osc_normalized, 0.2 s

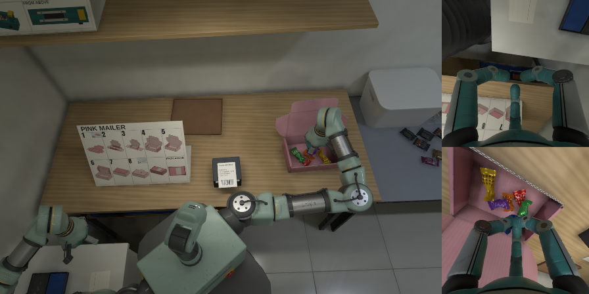R 83 -649 119, 8 -4 -100, 60 80 2, 0, tips 0 -9 145, 5 0 142, -5 6 143. L 340 252 160, 0 0 -100, -1 100 0, 21, tips 0 18 132, 16 -10 133, -16 -9 133. Base. Camera -172 3 1192, 41 -29 -86, -64 -77 -4

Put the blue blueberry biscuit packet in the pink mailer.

[-0.136, -0.167, -0.024, -0.006, 0.004, 0.054, 1.00, 0.000, 0.000, 0.000, 0.000, 0.000, 0.000, 0.000, 0.000, 0.000, 0.000, -0.002, 0.000, 0.000, 0.000, 0.000, 0.71, 0.000, 0.000, 0.000, 0.000, 0.000, 0.000, 0.000, 0.000, 0.000, 0.000, 0.000, 0.000]
